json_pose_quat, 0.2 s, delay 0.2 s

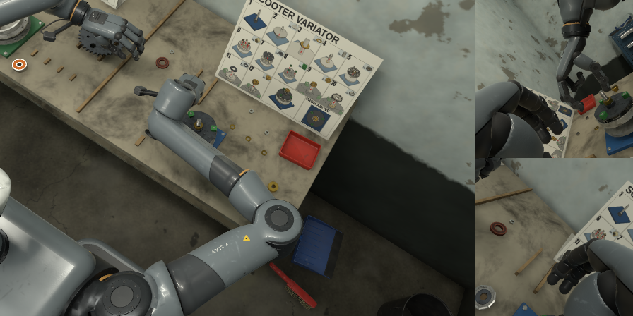R 584 2 151, 0 1 -100, 98 18 1, 54, tips 17 11 123, 27 82 125, 6 82 124, -13 40 67. L 599 190 185, 16 -51 -84, -25 81 -54, 31, tips 17 -23 123, 26 -70 124, 6 -71 125, -15 -71 121. Base. Camera 103 -277 1106, 41 7 -91, 52 -84 17
{"right": {"position": [0.584, 0.002, 0.151], "rotation": [0.001, -0.639, -0.769, -0.004], "gripper": 0.054, "thumb": [0.017, 0.011, 0.123], "index": [0.027, 0.082, 0.125], "middle": [0.006, 0.082, 0.124], "ring": [-0.013, 0.040, 0.067]}, "left": {"position": [0.599, 0.190, 0.185], "rotation": [0.043, -0.143, 0.949, -0.277], "gripper": 0.031, "thumb": [0.017, -0.023, 0.123], "index": [0.026, -0.070, 0.124], "middle": [0.006, -0.071, 0.125], "ring": [-0.015, -0.071, 0.121]}, "base": [0.000, 0.000, 0.000]}

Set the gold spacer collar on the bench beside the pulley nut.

{"right": {"position": [0.576, -0.051, 0.157], "rotation": [0.002, -0.639, -0.769, -0.002], "thumb": [0.016, 0.011, 0.123], "ring": [-0.013, 0.040, 0.066]}, "left": {"position": [0.599, 0.190, 0.186], "thumb": [0.017, -0.023, 0.124], "middle": [0.006, -0.070, 0.125]}}
